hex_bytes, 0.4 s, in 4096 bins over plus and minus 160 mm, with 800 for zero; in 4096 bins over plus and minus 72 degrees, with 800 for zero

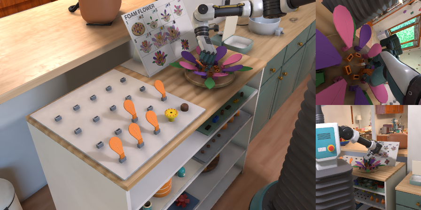R 193 721 1262, -28 93 -24, 53 -6 -84, 10, tips 15 29 123, 15 63 125, 7 46 63, -10 43 57, -22 42 52. Base. Camera 774, -1 59 81, 100 2 0

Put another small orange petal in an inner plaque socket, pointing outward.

7438785E680080D810DB77FD7CC80A80382E8028017DA85E8017FC8398027F9821800800800
